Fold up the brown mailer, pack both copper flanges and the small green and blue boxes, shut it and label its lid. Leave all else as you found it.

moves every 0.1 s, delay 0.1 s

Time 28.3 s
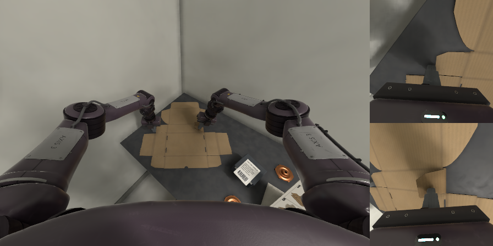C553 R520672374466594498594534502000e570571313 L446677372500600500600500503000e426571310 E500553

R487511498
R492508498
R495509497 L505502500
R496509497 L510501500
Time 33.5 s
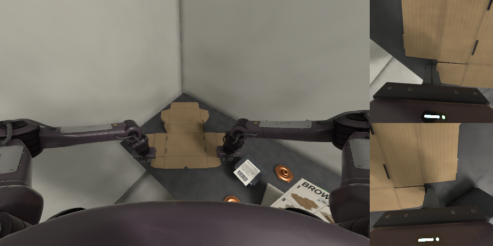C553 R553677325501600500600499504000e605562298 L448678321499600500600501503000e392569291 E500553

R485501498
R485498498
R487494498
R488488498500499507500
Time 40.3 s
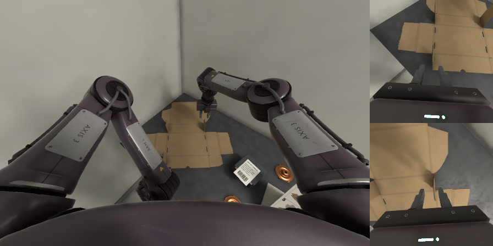C553 R528651383500600500600500504034e554555317 L470655307498578562600501503035e449554315 E500553

hold
L499499498
R500499497
hold
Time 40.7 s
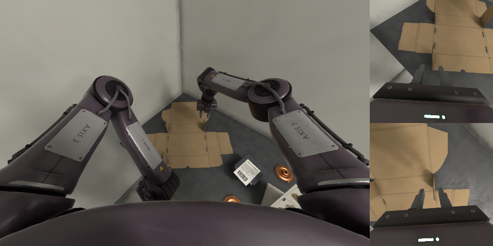C553 R528651383500600500600500504034e554555317 L470655307498578562600500503035e450554314 E500553

hold
R519499483500500500465 L517498497497499500465e502491501
R537498470500499500500e563493494 L534498497494499500500e507488500
R543498464 L537500504492499500500e492486502
R539502460 L530502515489499500500e472481502
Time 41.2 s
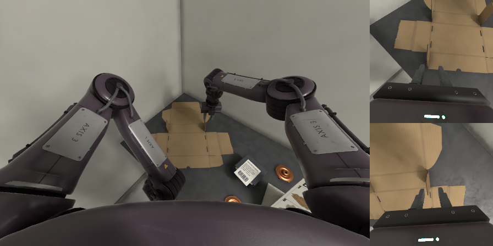C553 R539651375501600500600499504034e577553314 L479655307497582557600501504035e451550314 E500553

R528507456 L517506528487500499500
R517511451 L505510538485500498500
R513513447 L498511544484500498500e454493496
R513513445 L497511545484501498500e467500496
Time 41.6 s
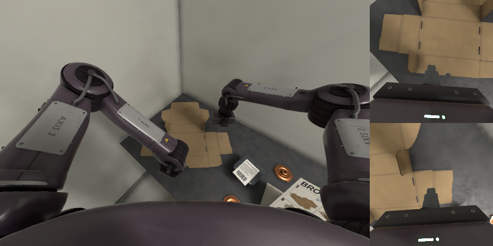C553 R550655355500600500600500505000e597553305 L485659321497592539600501505000e433545314 E500553

R514513443 L499513541486501499500e479513497
R513513443 L500517536487500499500e489523499
R509516453 L499524524490500499500e500524500
R506520467 L498531512e502530499
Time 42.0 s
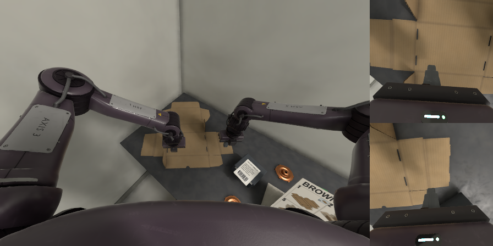C553 R557661331500600500600500504000e610555294 L484666339499598519600500505000e428552313 E500553

R502523480 L498529503499500500500e502530498
R498523491 L498520501e505518499
R498517497 L500510500
hold
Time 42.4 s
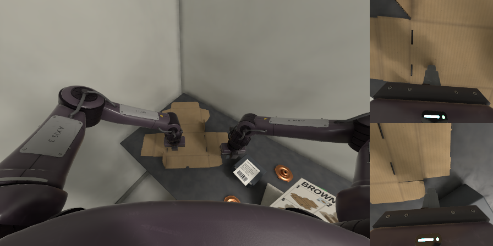C553 R558671324500600499600500504000e610560293 L484677341499599516600500504000e430560313 E500553

hold
hold
hold
R499499500
R499499502
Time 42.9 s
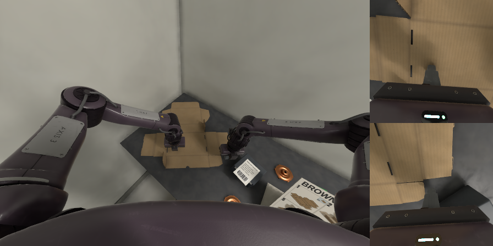C553 R558672325500600500600500504000e610560294 L484677341499599517600500504000e430560313 E500553

hold
hold
hold
R498506500
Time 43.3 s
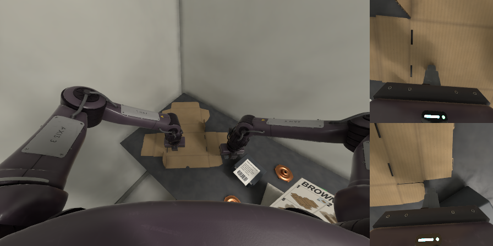C553 R558672325500600500600500504000e610560294 L484676341499599517600500504000e430560313 E500553

R496513501
R497513500
R498509500
R494504499
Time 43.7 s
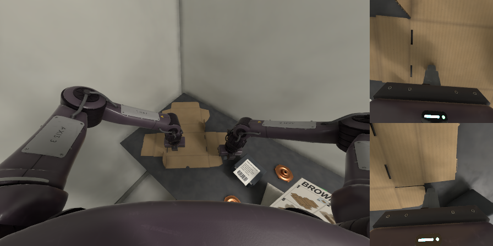C553 R557677326500600499600500504000e608563296 L484676341499599517600500504000e430560313 E500553

R490501499
R488500499
R488499499
R490496499
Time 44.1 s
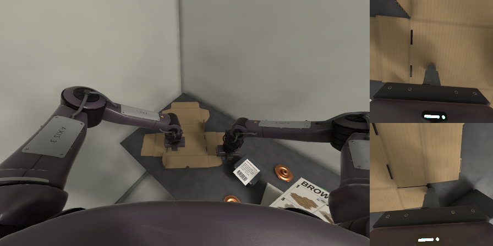C553 R554677326501600500600499504000e605563297 L484676341499599517600501504000e429560313 E500553

R493491500500499502500
R495486501500500507500
R495483500500500513500
R493482499500500516500
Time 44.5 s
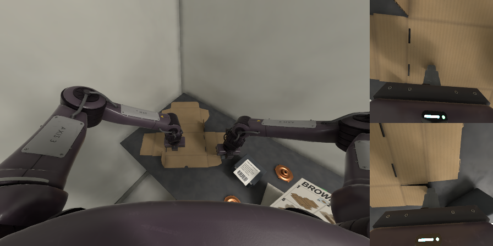C553 R553673326492600499600508504000e611561293 L484676341499599517600500504000e430560313 E500553

R491483500500500516500
R492489500500500511500
hold
hold
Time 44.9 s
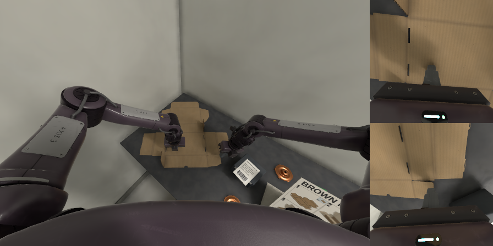C553 R550668326476597498597524505000e615560287 L484676341499599517600500504000e429560313 E500553

hold
hold
hold
R501500498
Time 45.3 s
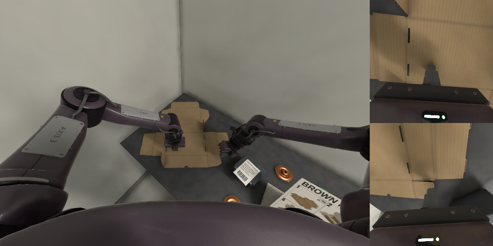C553 R550668326476597498597524504000e616560287 L484676341499599517600500504000e430560313 E500553

hold
hold
hold
R509502499500500488500e489497515 L499503498
R517506499501501478500e480496526
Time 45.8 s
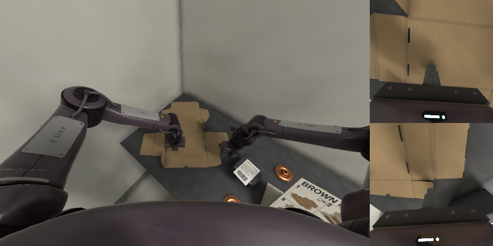C553 R551669325478598498598522504000e614559289 L484677341499599517600500504000e429560313 E500553

R513513500501501483500 L499504497
R506520500500501491500
R502517498500500496500
R498510498
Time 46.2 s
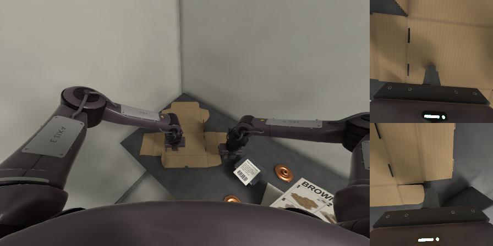C553 R556675326500600499600500503000e608562296 L485676341499599517600500504000e430560313 E500553

R492503499
R488499499
R489495499500500504500
R492492499500500508500
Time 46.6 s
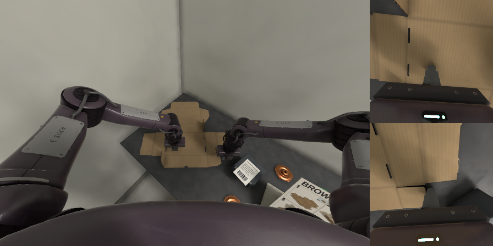C553 R553676325499600500600501504000e607562296 L485676341499599517600500504000e430560313 E500553

R492488499500500511500
R490487500500500513500 L500504498
R487487499500500515500
R485486499500500516500
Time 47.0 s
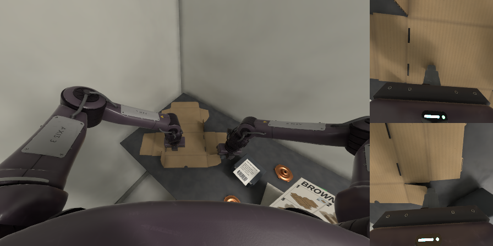C553 R551672325483599499598517503000e614561290 L484676341499599517600501504000e429560313 E500553

R482485499500499513500
R481486499500499509500
R486492499500500505500
R494497499500500502500
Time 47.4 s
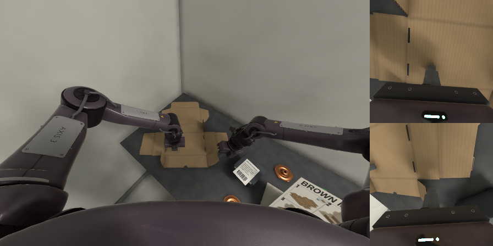C553 R545666325467594499594533503000e616560286 L484676341499599517600500504000e429560313 E500553

hold
hold
R487494498
R474490497500501500500
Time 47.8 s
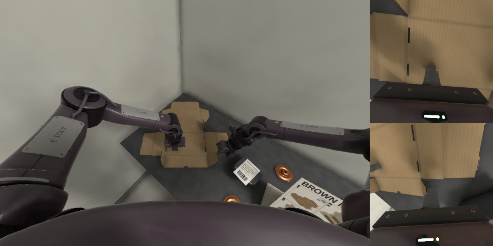C553 R544666325466594498594534503000e616560287 L484676341499599517600500504000e430560313 E500553

R468494498e486501518
R468501499
R469509500
R472517500
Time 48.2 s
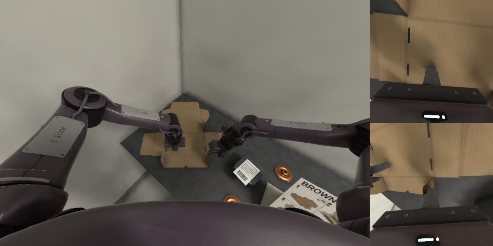C553 R531665324466594499594534502000e610563294 L485677341499599517600500504000e430560313 E500553

R474519499
R477518498
R481515498
R489510499
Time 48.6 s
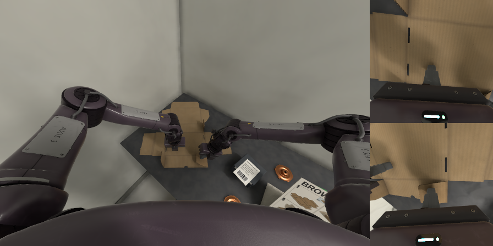C553 R520673323466594499594534502000e601569300 L485677341499599517600500504000e430560313 E500553

R506497499500500496500
R522484499500500490500
R525475500501500487500
R520470500500500485500e493477511 L500501497
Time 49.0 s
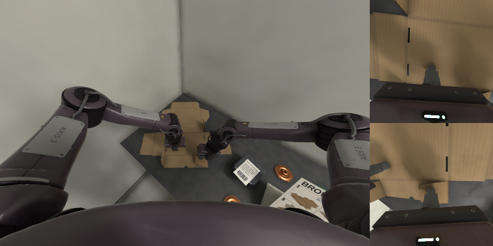C553 R524670323475597499597525502000e602564301 L485677341499599517600500504000e430560313 E500553

R518470500500500485500e488478513 L499490494502501500500
R517471502500500486535e489480511 L498476489504501500535
R510469512500500490500e487481511 L497469480508501500500
R502468525500500493500 L497472469511501500500
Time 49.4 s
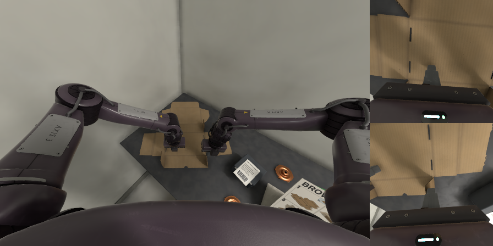C553 R532657324496600500600504502000e598555304 L484670337499598521600500503000e426555312 E500553

R499479537 L498476462513500500500
R499492544 L498478459514500500500
R501500546 L495480460514500501500
R500502545 L492482462514500501500
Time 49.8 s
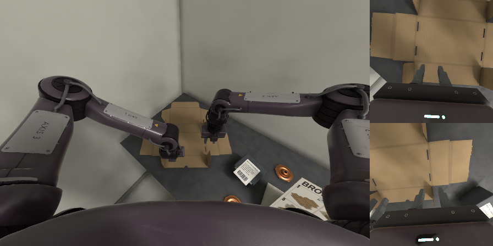C553 R532649342500600500600500502034e590552310 L484659321499592540600500502035e427553313 E500553

R499501546 L486487467513500501500e530504504
R498500548 L480491473512500501500e540498505
R499500547 L474495481511500500500e543494503
R500501542e461504511 L476499489509500500500e535499500
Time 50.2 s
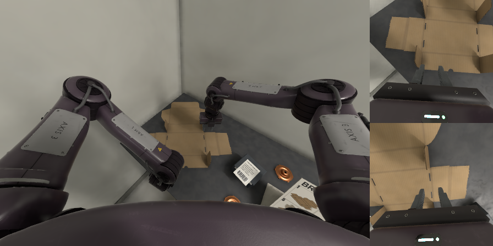C553 R531650364500600499600500502034e576553315 L477654308499583556600500502035e443553315 E500553

R500500525 L487500495e516501499
L496500498
R501500498
hold
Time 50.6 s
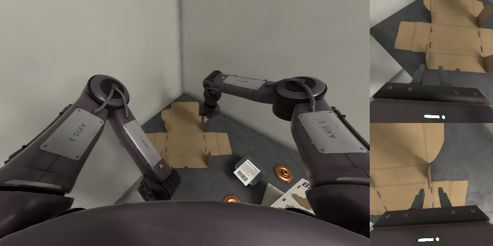C553 R531651372500600499600500503034e570553316 L472654307499579561600500502035e447553314 E500553

hold
R500499499
R498502507 L498503500
R496507520500499499500 L494510504498499500500
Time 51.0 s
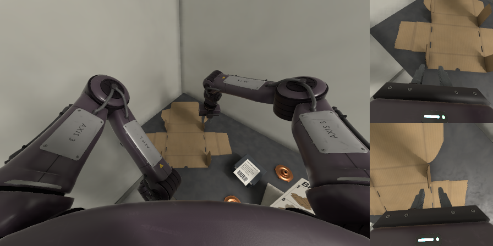C553 R531651373500600500600500502034e568554316 L472654307499579561600500502035e446553315 E500553

R495513525 L493516508
R496517520 L495518511
R498520510 L498518511499500500500e481499500
R500522502 L500517511e477502499
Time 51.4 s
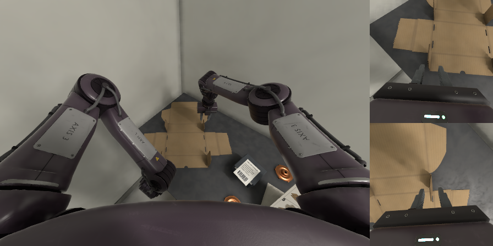C553 R530658383501600499600499503034e550562315 L470661311498580560600500503035e439553314 E500553

R501516498 L500512507e485501499
R501506497
R501500496 L501500499
hold
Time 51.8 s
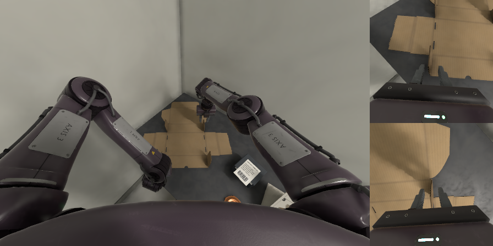C553 R529663384501600499600499503034e544567314 L470666314498581559600500503035e435554314 E500553

hold
hold
R503499494 L500497498e496498499
R504498493500500500492 L500496498500500500492e491499499
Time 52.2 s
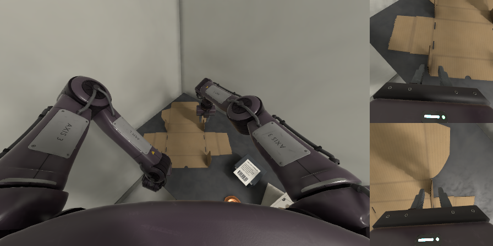C553 R529664384501600500600499503034e545567314 L469666314498581559600500503035e434554314 E500553

Le493500499
hold
R501499495500500500492
R501498496500500500492
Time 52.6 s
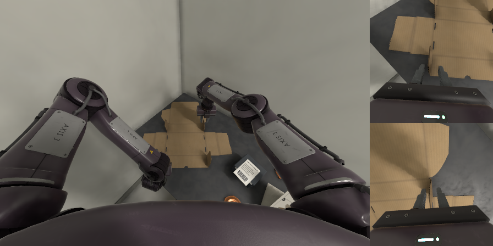C553 R530663383501600499600499503023e547566315 L469665314498581559600500503027e432555314 E500553

R501498496500500500492 L501499499500500500492
R501499496501500500492
R501499495501500500494 L501499498500500500492
R502498496500500500496 L501499498
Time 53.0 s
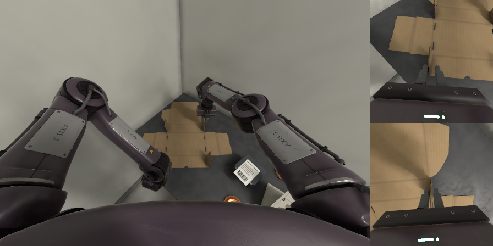C553 R530664383501600500600499503008e549566315 L470665314498581559600500503013e432555314 E500553

R501498496500500500497 L501499498500500500496
R500499496500500500497
L500499499501500500497
hold
